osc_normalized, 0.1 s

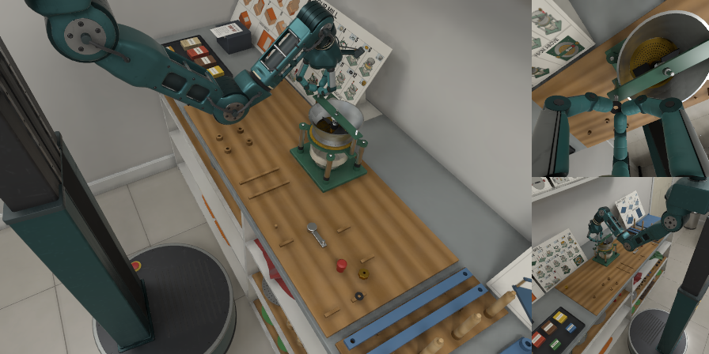R 597 73 226, 0 0 -100, -80 -60 0, 12, tips 0 -21 136, 9 5 137, -10 6 137. Base. Camera 147 -682 864, 24 61 -76, 93 -36 0

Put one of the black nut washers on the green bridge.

[0.002, 0.000, -0.026, -0.003, 0.002, 0.000, 1.00, 0.000, 0.000, 0.000, 0.000, 0.000, 0.000, 0.000, 0.000, 0.000, 0.000, 0.000, 0.000]
